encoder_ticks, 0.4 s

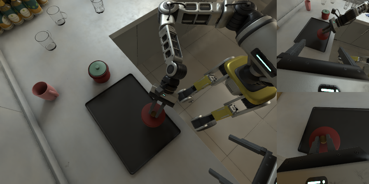R joints 85 35 -90 109 -128 53 48, 524 -13 910, 58 45 -68, 61 -79 0, 22. L joints 45 56 -7 117 -78 84 -19, 423 201 1078, 39 -74 -55, -90 -42 -7, 110. Torso joints 330. Camera 634 76 1505, -13 -33 -94, -92 39 -1
3010,2448,1028,3287,591,2648,2591,22,2565,2680,1972,3383,1165,3007,1836,110,330

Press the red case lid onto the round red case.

3076,2525,1072,3288,680,2681,2556,13,2561,2681,1973,3384,1164,3005,1835,110,331
